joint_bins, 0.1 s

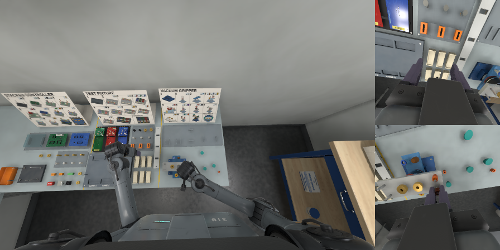R joints -7 14 -62 107 16 -91 47, 195 7 154, 0 0 -100, 0 -100 0, 12. L joints -18 -7 21 110 -1 -91 -21, 299 349 155, 0 0 -100, 0 -100 0, 71. Torso joints 726. Base. Camera 212 -2 981, 31 -1 -95, -3 -100 0

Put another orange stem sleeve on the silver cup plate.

128 128 128 127 128 130 128 1 128 128 128 128 128 128 128 192 128 128 128 128
